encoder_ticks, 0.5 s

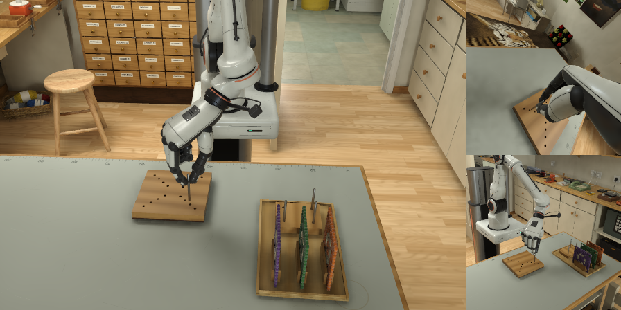R joints -6 7 120 -67 59 88, 579 -72 106, 3 -5 -100, 45 -89 6, 0, tips 23 56 175, 23 78 176, 9 64 89, -14 61 80, -31 60 72. Torso joints 455. Base. Camera 1461 37 772, -83 0 -56, 0 100 1
1975,2124,3412,1281,2714,3044,0,23,56,175,23,78,176,9,64,89,-14,61,80,-31,60,72,455,0,0,2048

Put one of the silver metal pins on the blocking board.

1977,2132,3415,1275,2700,3064,0,25,68,171,26,65,172,9,64,89,-14,60,80,-31,60,72,455,0,0,2048
